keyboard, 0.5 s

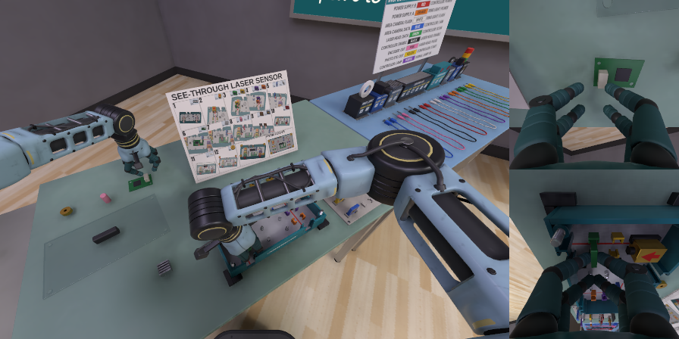R -15 500 212, 27 94 19, -52 -3 86, 3, tips 19 -10 131, 19 10 131, -19 6 130, -19 -6 130. L -377 504 480, -10 98 18, -87 0 -49, 28, tips 18 22 131, 19 -22 131, -19 -21 131, -19 22 131. Base. Head 0 47. Camera 549, 0 73 68, 100 0 0

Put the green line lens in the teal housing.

R> d1 r23 w1 z15 thumb 0 -12 1 index 0 14 2 middle 0 15 2 ring 0 -15 2 L> x1
